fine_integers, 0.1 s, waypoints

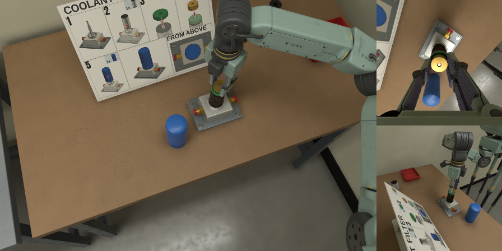R 670 272 163, 0 0 -100, -75 -66 0, 30. Base. Camera 260 433 883, 38 -7 -92, -16 -99 1
66986,27182,16344,-28617,12950,-37,3007,0,0,0

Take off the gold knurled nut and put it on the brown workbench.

66986,27182,16544,-31052,4695,-34,210,-60,39,0
